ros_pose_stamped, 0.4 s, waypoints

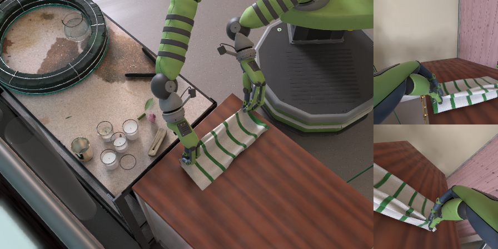R 707 -621 807, 23 -8 -97, 82 55 15, 0, tips 15 29 146, 24 44 144, 6 42 144. L 537 -426 806, 58 -17 -79, -67 -65 -36, 0, tips 15 -33 146, 24 -45 145, 6 -46 144. Camera 1264 -571 2131, -45 -3 -89, 1 100 -4
right_pose: {position: {x: 0.7068, y: -0.6214, z: 0.8066}, orientation: {x: 0.474, y: 0.872, z: 0.017, w: 0.121}}
right_gripper: {position: 0.0000}
right_thumb: {thumb_x: 0.0149, thumb_y: 0.0295, thumb_z: 0.1464}
right_index: {index_x: 0.0236, index_y: 0.0443, index_z: 0.1436}
right_middle: {middle_x: 0.0057, middle_y: 0.0425, middle_z: 0.1444}
left_pose: {position: {x: 0.5372, y: -0.4259, z: 0.8058}, orientation: {x: -0.851, y: 0.415, z: -0.316, w: 0.056}}
left_gripper: {position: 0.0000}
left_thumb: {thumb_x: 0.0149, thumb_y: -0.0325, thumb_z: 0.1463}
left_index: {index_x: 0.0239, index_y: -0.0453, index_z: 0.1449}
left_middle: {middle_x: 0.0062, middle_y: -0.0460, middle_z: 0.1445}

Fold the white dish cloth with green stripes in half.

right_pose: {position: {x: 0.7003, y: -0.6284, z: 0.7989}, orientation: {x: 0.473, y: 0.872, z: 0.022, w: 0.123}}
right_thumb: {thumb_x: 0.0156, thumb_y: 0.0382, thumb_z: 0.1463}
right_index: {index_x: 0.0223, index_y: 0.0402, index_z: 0.1417}
right_middle: {middle_x: 0.0060, middle_y: 0.0376, middle_z: 0.1422}
left_pose: {position: {x: 0.5293, y: -0.4332, z: 0.7976}, orientation: {x: -0.851, y: 0.415, z: -0.317, w: 0.057}}
left_thumb: {thumb_x: 0.0157, thumb_y: -0.0422, thumb_z: 0.1459}
left_index: {index_x: 0.0217, index_y: -0.0386, index_z: 0.1417}
left_middle: {middle_x: 0.0058, middle_y: -0.0422, middle_z: 0.1430}
